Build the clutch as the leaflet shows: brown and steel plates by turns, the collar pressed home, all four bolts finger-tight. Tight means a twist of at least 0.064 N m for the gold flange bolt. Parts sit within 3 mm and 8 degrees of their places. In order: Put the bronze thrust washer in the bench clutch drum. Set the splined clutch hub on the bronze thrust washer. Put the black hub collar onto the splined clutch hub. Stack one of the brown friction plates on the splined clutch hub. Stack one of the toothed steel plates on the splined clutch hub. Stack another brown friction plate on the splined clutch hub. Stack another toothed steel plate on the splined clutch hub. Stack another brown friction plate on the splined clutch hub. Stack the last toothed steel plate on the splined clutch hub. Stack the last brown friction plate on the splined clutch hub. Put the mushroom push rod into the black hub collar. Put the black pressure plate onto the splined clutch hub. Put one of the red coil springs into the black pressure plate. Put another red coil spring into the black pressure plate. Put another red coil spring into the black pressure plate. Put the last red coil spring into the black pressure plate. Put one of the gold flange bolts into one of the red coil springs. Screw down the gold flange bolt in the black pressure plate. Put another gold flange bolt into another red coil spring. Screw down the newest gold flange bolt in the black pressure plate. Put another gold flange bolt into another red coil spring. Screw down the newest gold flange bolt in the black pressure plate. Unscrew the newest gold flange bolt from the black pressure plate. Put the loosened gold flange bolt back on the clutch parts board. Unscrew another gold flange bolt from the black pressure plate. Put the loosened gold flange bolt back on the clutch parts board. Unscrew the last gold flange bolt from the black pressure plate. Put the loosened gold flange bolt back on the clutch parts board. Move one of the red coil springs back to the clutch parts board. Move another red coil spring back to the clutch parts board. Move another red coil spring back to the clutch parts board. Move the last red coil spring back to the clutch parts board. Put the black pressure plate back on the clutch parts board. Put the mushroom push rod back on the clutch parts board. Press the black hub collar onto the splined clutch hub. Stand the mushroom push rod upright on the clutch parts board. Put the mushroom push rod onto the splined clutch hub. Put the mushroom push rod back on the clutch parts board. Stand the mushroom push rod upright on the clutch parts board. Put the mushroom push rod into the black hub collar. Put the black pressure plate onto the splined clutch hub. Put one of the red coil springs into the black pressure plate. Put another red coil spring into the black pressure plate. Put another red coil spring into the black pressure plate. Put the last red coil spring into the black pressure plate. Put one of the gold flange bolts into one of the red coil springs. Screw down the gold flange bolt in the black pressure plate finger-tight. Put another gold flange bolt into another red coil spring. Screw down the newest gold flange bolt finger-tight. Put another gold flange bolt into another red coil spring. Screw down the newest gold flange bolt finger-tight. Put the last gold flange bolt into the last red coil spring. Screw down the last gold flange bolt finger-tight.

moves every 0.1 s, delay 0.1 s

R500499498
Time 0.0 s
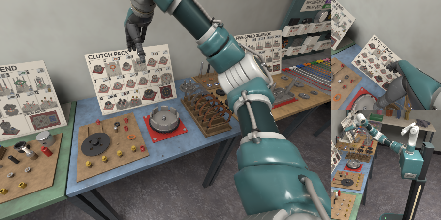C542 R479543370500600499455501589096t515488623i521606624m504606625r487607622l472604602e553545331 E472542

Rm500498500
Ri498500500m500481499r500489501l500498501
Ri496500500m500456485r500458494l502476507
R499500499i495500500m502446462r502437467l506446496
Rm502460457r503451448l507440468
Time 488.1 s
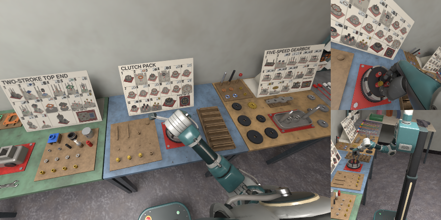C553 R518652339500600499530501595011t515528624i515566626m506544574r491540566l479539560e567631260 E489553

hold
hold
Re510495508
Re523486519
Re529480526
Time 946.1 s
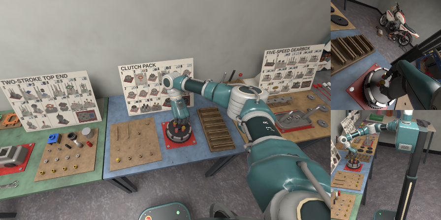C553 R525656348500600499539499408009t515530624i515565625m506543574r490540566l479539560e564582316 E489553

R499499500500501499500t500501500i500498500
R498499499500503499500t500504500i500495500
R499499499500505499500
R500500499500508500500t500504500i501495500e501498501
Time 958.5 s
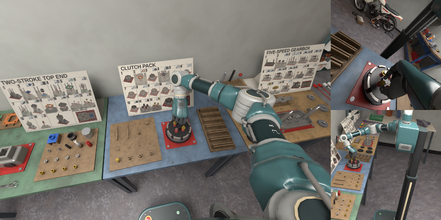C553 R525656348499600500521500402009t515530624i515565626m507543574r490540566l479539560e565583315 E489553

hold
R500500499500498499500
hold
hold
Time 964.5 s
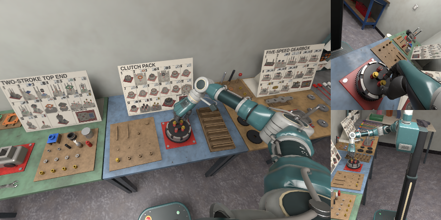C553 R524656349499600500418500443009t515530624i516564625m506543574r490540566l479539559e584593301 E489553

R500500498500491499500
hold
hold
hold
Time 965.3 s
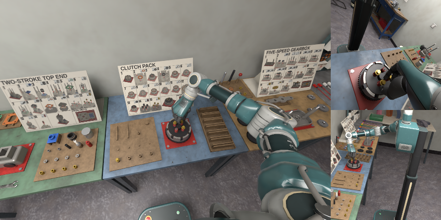C553 R525656349501600500429500430009t515530624i516564625m506543574r490540566l479539559e582592303 E489553

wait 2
Rt500505500i500497500
hold
Rt500505500i500497500
Rt500504500i500496500
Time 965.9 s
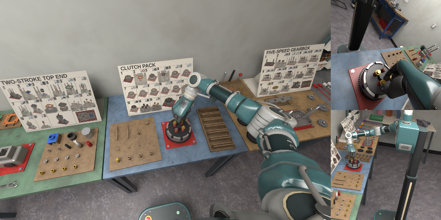C553 R525656349501600500429500430004t515534624i516562625m506543574r490540566l479539559e582592303 E489553

Rt500504500
Rt500499500i500496500
Rt500504499i500497499
Rt501509497i501493498m500500497r500500497l500500498
Rt501510497
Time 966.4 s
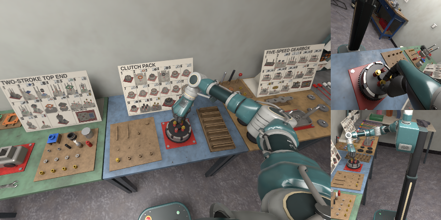C553 R525656349501600500429500430001t515535625i516559625m506543574r490540566l479539559e582592303 E489553

Rt501510497i501492497m500500497r500500497l501500497
Rm500500497r500500497
Rm500500497l501500498
Rm500500497r500500497l500500498
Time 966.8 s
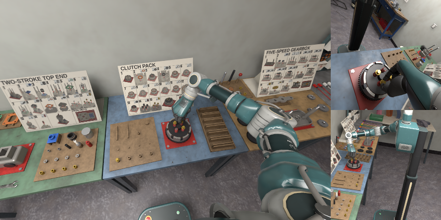C553 R525656349501600500429500430000t515536624i516559625m506544569r490540561l479539556e582592303 E489553

R499499499500503500500t501514495i502488496m500500497l500500498
R499499499501510501500t502518494i503485495m500500497r500501497l500500498
R499499499501514501500i503484494m500500497l500501498
R499499499500515500500m500500497r500501498l500501498
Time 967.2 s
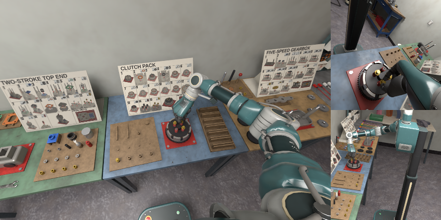C553 R525656349500600500422500437000t515537624i517558625m506544566r490540559l479540554e583593301 E489553

R499500499500515500500
R499500499500516500500m500501498r499501499l500501499e512498492
R499499499500516500500
R499499499501515500500
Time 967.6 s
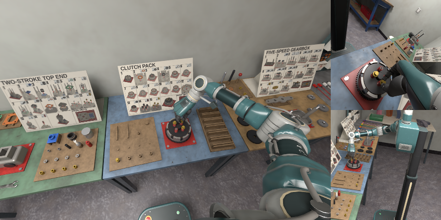C553 R525656349500600499409500459000t514537624i517558625m506545563r490542557l478541552e589592297 E489553

R499500499501515501500r500501499l500501499
R499499499500516501500
R499499499500512500500t506517493r500501499
hold
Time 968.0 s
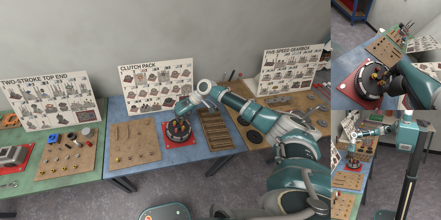C553 R525656349500600500402500479000t512537624i517558625m506545563r490542556l478542551e593592293 E489553

hold
R499499500500501500500
hold
R499499499
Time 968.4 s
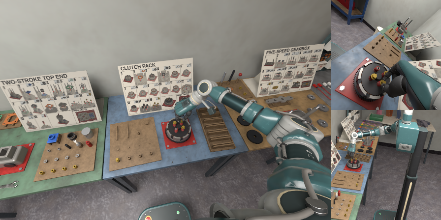C553 R525656349500600500402500481000t513537624i517558625m506545563r490543556l478542551e594593293 E489553

R499499499501503500500t507518494i501485494
R499499499501508500500
R499499499501511500500
R499499500500513500500
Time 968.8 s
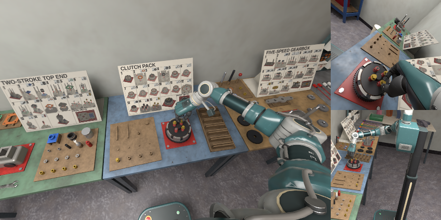C553 R525656349500600500401500490000t513536624i516558625m507545563r490543556l478542551e596592291 E489553

R499500500500510500500
R499499499500505500500
Rt508518494i502486495
hold
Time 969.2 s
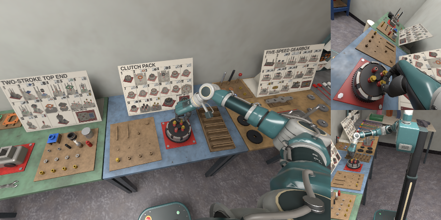C553 R525656349500600500400500499000t513536624i516558625m507545563r490543556l478542551e597592290 E489553

hold
R500499500501507500500
R499499500501513500500t509519494
R499499499500510501500
hold
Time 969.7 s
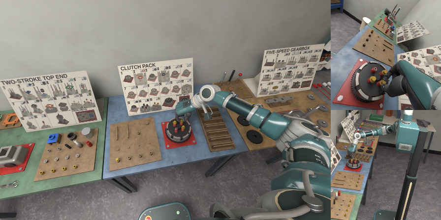C553 R525656350500600500400500508000t513536624i516558625m507545563r490543556l478542551e598592289 E489553

R499500500500501500500
hold
R499499499t507514495i501489496
Rt502505499i500496499
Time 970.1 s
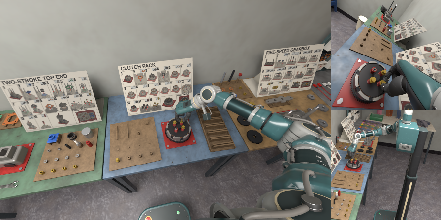C553 R525656350500600500401500511000t513536625i516558625m507545563r490543556l478542551e599592288 E489553

Rt500499500i500501500
R499498499t500499500
R500497499t500499500i500502500
R500494499t500498500i500502500
R499491498t500494500i499505500m500500502r500499502l500499501
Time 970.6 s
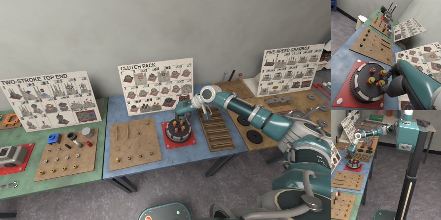C553 R525655350500600500401500512004t513534625i516560625m507545563r490543556l478542551e599591288 E489553

R499493498t501495500r500497503l501498504
Rt501497499i499502500m500499507r500498506l500499503
Rt501500499m500499504r500499504l501498505
Rm500499506r500500503l500500503
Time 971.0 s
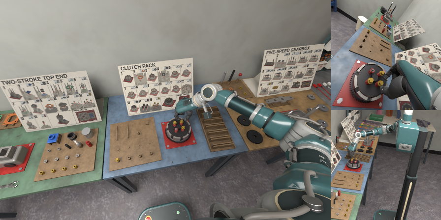C553 R525653350500600500401500512010t514529624i515565625m507544568r490540560l478541554e600591288 E489553

R496498497t501498500i500502500m500500505r500500502l500500503
R484491490500498500500m500500505r500500502l500500502
R471486483500496500500r500500502e495498508
R461491477501495499500r500500502
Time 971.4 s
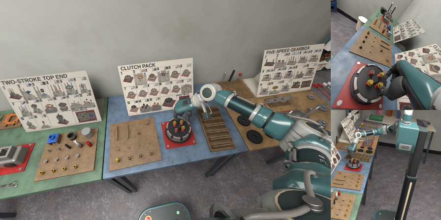C553 R520651347499600500400499510012t515528624i515566625m507543573r490540563l478540558e598590289 E489553

R456500475501495499500r500500502l501500501
R455505474500495500500r500500502
R455505474500496500500
R455504473500496500500l500499501
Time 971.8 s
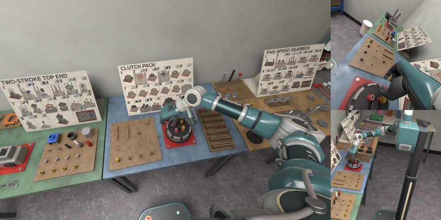C553 R505650339500600501400500503013t515527624i515567625m507543574r490540565l479540559e593593293 E489553

R455505473500496500500
R455505473500496501500
R455505473500495500500
R455504473500495500500
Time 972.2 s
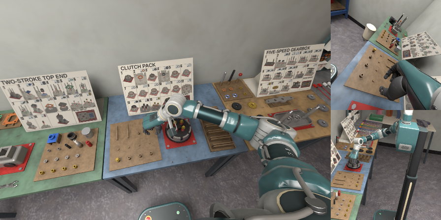C553 R485653328500600500400500497013t515527624i515567625m507543574r490540566l479539560e582600297 E489553

R455505474500496500500e467511508
R456505474500496500500
R455505474501496500500
R455505473501496501500
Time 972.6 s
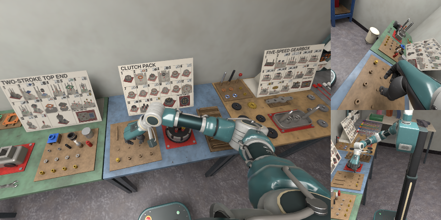C553 R464656316501600500401501489013t515527624i515567625m507543574r490540566l479539560e564607301 E489553

R457506474500495501500
R463511478500495500500
R471516483500496500500
R484511490
